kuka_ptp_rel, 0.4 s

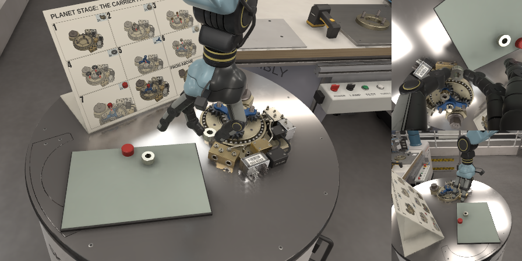R joints -18 37 28 97 -22 52 -98, 614 419 107, 1 -1 -100, -89 46 -1, 23, tips 0 -24 175, 30 101 174, 0 22 177, -30 98 176. Torso joints 624. Base. Camera 508 -99 584, 10 73 -67, 99 -8 7

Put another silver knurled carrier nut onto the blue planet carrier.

PTP_REL {A1 -1.30, A2 7.36, A3 6.57, A4 -10.80, A5 -6.56, A6 6.68, A7 -24.02}
GRIP(8.3)
SET_index({index_x 0.0, index_y -3.7, index_z 2.0})
SET_ring({ring_x 0.0, ring_y -2.4, ring_z 0.3})
